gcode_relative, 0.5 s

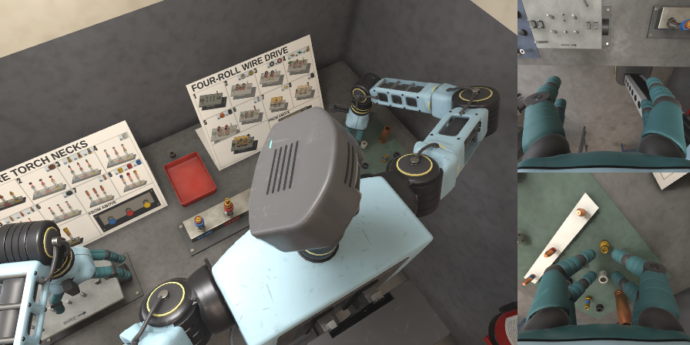R 416 -444 47, 0 0 -100, 71 -70 0, 21, tips 19 -18 131, 19 19 131, -19 19 131, -19 -19 132. L 245 373 333, 0 0 -100, 0 -100 0, 112, tips 19 66 131, 19 -66 131, -19 -66 131, -19 66 131. Base. Camera -88 165 1079, 45 -23 -86, -49 -87 -2

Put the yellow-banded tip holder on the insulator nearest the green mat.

T1 G91 G1 X-0.4 Y1.2 Z-11.7 A0.0 B0.0 C0.0 S20.9
